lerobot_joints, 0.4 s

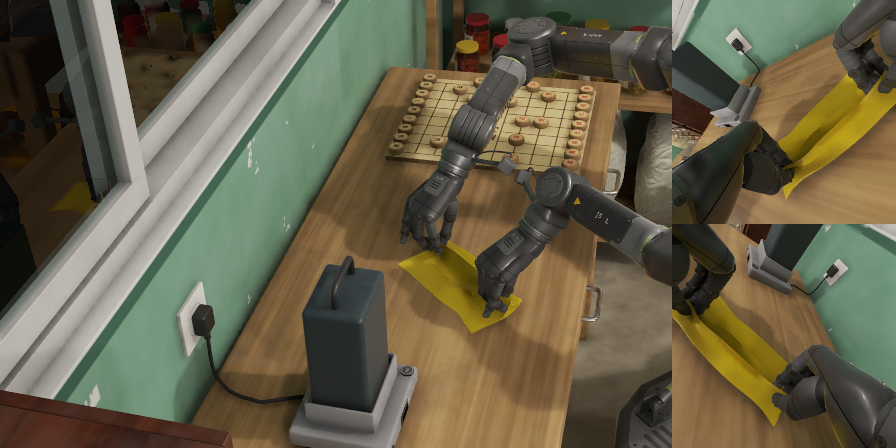R joints 71 72 -68 109 61 -52 31, 529 -332 26, 1 1 -100, 98 20 2, 0, tips 16 34 125, 24 48 125, 3 50 126, -12 47 122, -28 88 110. L joints 89 -4 -90 83 40 -82 82, 524 -152 26, 2 -1 -100, -99 14 -2, 0, tips 14 -36 125, 18 -50 125, 4 -47 125, -12 -47 122, -28 -87 110. Torso joints 169. Camera 1343 969 1153, -35 -74 -57, -88 47 -7
{"right_j1.pos": 70.6, "right_j2.pos": 71.9, "right_j3.pos": -68.4, "right_j4.pos": 109.2, "right_j5.pos": 60.6, "right_j6.pos": -52.3, "right_j7.pos": 31.1, "right_grip.pos": 0, "right_thumb_x.pos": 15.9, "right_thumb_y.pos": 34.0, "right_thumb_z.pos": 124.5, "right_index_x.pos": 23.8, "right_index_y.pos": 48.3, "right_index_z.pos": 125.0, "right_middle_x.pos": 3.4, "right_middle_y.pos": 49.7, "right_middle_z.pos": 125.7, "right_ring_x.pos": -12.3, "right_ring_y.pos": 46.8, "right_ring_z.pos": 121.5, "right_little_x.pos": -28.1, "right_little_y.pos": 88.3, "right_little_z.pos": 109.6, "left_j1.pos": 88.5, "left_j2.pos": -3.8, "left_j3.pos": -90.3, "left_j4.pos": 82.8, "left_j5.pos": 40.4, "left_j6.pos": -82.0, "left_j7.pos": 81.7, "left_grip.pos": 0, "left_thumb_x.pos": 13.7, "left_thumb_y.pos": -35.5, "left_thumb_z.pos": 124.6, "left_index_x.pos": 17.7, "left_index_y.pos": -50.1, "left_index_z.pos": 125.3, "left_middle_x.pos": 4.3, "left_middle_y.pos": -46.8, "left_middle_z.pos": 125.1, "left_ring_x.pos": -12.1, "left_ring_y.pos": -47.2, "left_ring_z.pos": 122.0, "left_little_x.pos": -27.6, "left_little_y.pos": -87.3, "left_little_z.pos": 109.8, "t1.pos": 168.6}

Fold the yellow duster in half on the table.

{"right_j1.pos": 76.8, "right_j2.pos": 76.8, "right_j3.pos": -68.0, "right_j4.pos": 115.7, "right_j5.pos": 66.0, "right_j6.pos": -57.4, "right_j7.pos": 31.3, "right_grip.pos": 0, "right_thumb_x.pos": 17.8, "right_thumb_y.pos": 56.8, "right_thumb_z.pos": 115.9, "right_index_x.pos": 19.6, "right_index_y.pos": 36.0, "right_index_z.pos": 119.6, "right_middle_x.pos": 4.2, "right_middle_y.pos": 43.6, "right_middle_z.pos": 122.7, "right_ring_x.pos": -12.2, "right_ring_y.pos": 46.5, "right_ring_z.pos": 121.2, "right_little_x.pos": -28.0, "right_little_y.pos": 89.3, "right_little_z.pos": 109.5, "left_j1.pos": 93.3, "left_j2.pos": -3.5, "left_j3.pos": -87.1, "left_j4.pos": 89.0, "left_j5.pos": 44.8, "left_j6.pos": -88.7, "left_j7.pos": 83.4, "left_grip.pos": 0, "left_thumb_x.pos": 17.9, "left_thumb_y.pos": -58.6, "left_thumb_z.pos": 115.9, "left_index_x.pos": 19.2, "left_index_y.pos": -37.2, "left_index_z.pos": 120.5, "left_middle_x.pos": 4.9, "left_middle_y.pos": -42.1, "left_middle_z.pos": 121.9, "left_ring_x.pos": -12.1, "left_ring_y.pos": -48.0, "left_ring_z.pos": 122.0, "left_little_x.pos": -27.8, "left_little_y.pos": -89.1, "left_little_z.pos": 109.2, "t1.pos": 169.0}
